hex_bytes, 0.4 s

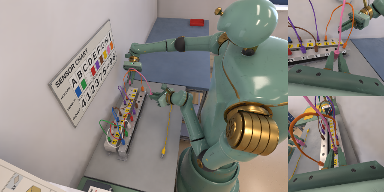R -118 695 805, -18 56 -81, -98 0 22, 12. L 16 703 683, -71 42 57, 62 0 78, 14. Base. Camera 836, -3 72 70, 100 5 0

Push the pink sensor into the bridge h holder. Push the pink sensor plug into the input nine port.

7F28118C7800800800FEF80B83882B8458017ECFF0800800800
